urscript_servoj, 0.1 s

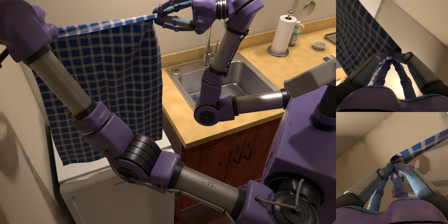R joints 64 -20 130 67 -154 -46, 565 -119 1533, 92 35 -17, -38 90 -21, 0, tips 0 -11 184, 12 3 181, -1 6 182, -12 -5 181. L joints 93 6 55 86 -127 -77, 803 164 1536, 58 -59 -57, 75 65 10, 0, tips 0 9 179, 9 -1 181, -2 -9 180, -14 -3 180. Camera 152 626 1935, 33 -64 -70, -89 -46 0
servoj([1.1085, -0.3413, 2.2742, 1.1639, -2.6858, -0.7970]) # right
rq_move(255) # right
set_thumb([0.000, -0.011, 0.184]) # right
set_index([0.012, 0.003, 0.181]) # right
set_middle([-0.001, 0.006, 0.182]) # right
set_ring([-0.012, -0.005, 0.181]) # right
servoj([1.6222, 0.0997, 0.9556, 1.4992, -2.2200, -1.3459]) # left
rq_move(255) # left
set_thumb([0.000, 0.009, 0.179]) # left
set_index([0.009, -0.001, 0.181]) # left
set_middle([-0.002, -0.009, 0.180]) # left
set_ring([-0.014, -0.003, 0.180]) # left

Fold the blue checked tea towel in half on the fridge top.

servoj([1.0905, -0.3281, 2.2940, 1.1974, -2.6774, -0.7917]) # right
set_thumb([0.000, 0.021, 0.166]) # right
set_index([-0.023, 0.000, 0.156]) # right
set_middle([0.000, -0.030, 0.158]) # right
set_ring([0.024, 0.000, 0.155]) # right
servoj([1.5981, 0.1047, 0.9920, 1.5176, -2.2404, -1.3326]) # left
set_thumb([0.000, -0.013, 0.165]) # left
set_index([-0.024, 0.000, 0.157]) # left
set_middle([0.000, 0.023, 0.157]) # left
set_ring([0.017, 0.000, 0.159]) # left
